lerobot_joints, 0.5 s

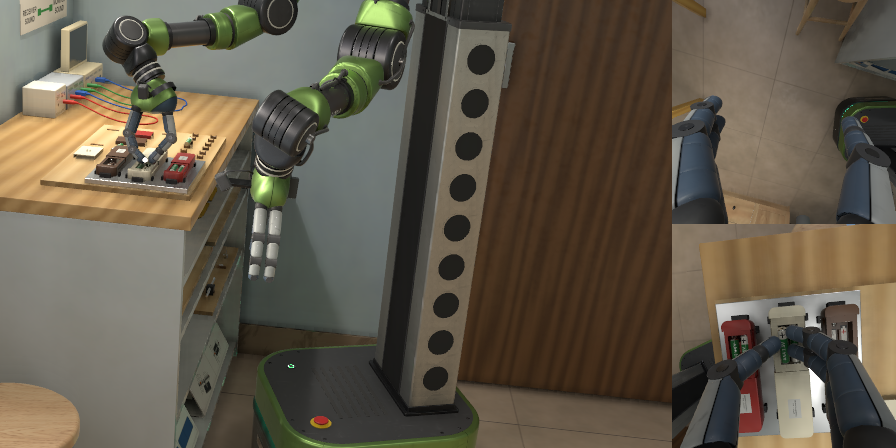R joints -22 28 59 41 -104 37, 552 87 861, 13 36 -93, 94 -34 0, 5, tips 0 -12 145, 12 10 147, -12 10 146. L joints 51 27 60 23 -115 33, 440 592 846, 10 7 -99, -16 -98 -9, 126, tips 0 75 145, 12 -74 147, -12 -74 147. Torso joints 701. Base. Camera 795 1990 1413, -30 -89 -33, -95 29 10
{"right_j1.pos": -21.8, "right_j2.pos": 27.6, "right_j3.pos": 58.8, "right_j4.pos": 41.4, "right_j5.pos": -104.0, "right_j6.pos": 37.1, "right_grip.pos": 4, "right_thumb_x.pos": 0.0, "right_thumb_y.pos": -11.5, "right_thumb_z.pos": 144.7, "right_index_x.pos": 11.5, "right_index_y.pos": 10.3, "right_index_z.pos": 146.9, "right_middle_x.pos": -11.5, "right_middle_y.pos": 10.3, "right_middle_z.pos": 146.1, "left_j1.pos": 50.7, "left_j2.pos": 27.5, "left_j3.pos": 60.1, "left_j4.pos": 22.6, "left_j5.pos": -115.3, "left_j6.pos": 32.7, "left_grip.pos": 100, "left_thumb_x.pos": 0.0, "left_thumb_y.pos": 75.2, "left_thumb_z.pos": 145.4, "left_index_x.pos": 11.5, "left_index_y.pos": -74.1, "left_index_z.pos": 146.5, "left_middle_x.pos": -11.5, "left_middle_y.pos": -74.1, "left_middle_z.pos": 146.5, "t1.pos": 701.0, "forward.pos": 0.0, "left.pos": 0.0, "turn_left.pos": 0.0}

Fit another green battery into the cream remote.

{"right_j1.pos": -21.8, "right_j2.pos": 27.6, "right_j3.pos": 58.8, "right_j4.pos": 41.4, "right_j5.pos": -104.0, "right_j6.pos": 37.2, "right_grip.pos": 11, "right_thumb_x.pos": 0.0, "right_thumb_y.pos": -15.5, "right_thumb_z.pos": 144.8, "right_index_x.pos": 11.5, "right_index_y.pos": 14.1, "right_index_z.pos": 147.0, "right_middle_x.pos": -11.5, "right_middle_y.pos": 14.0, "right_middle_z.pos": 146.2, "left_j1.pos": 50.7, "left_j2.pos": 27.4, "left_j3.pos": 60.2, "left_j4.pos": 22.6, "left_j5.pos": -115.3, "left_j6.pos": 32.7, "left_grip.pos": 100, "left_thumb_x.pos": 0.0, "left_thumb_y.pos": 75.2, "left_thumb_z.pos": 145.4, "left_index_x.pos": 11.5, "left_index_y.pos": -74.1, "left_index_z.pos": 146.5, "left_middle_x.pos": -11.5, "left_middle_y.pos": -74.1, "left_middle_z.pos": 146.5, "t1.pos": 701.0, "forward.pos": -0.1, "left.pos": 0.0, "turn_left.pos": 0.0}
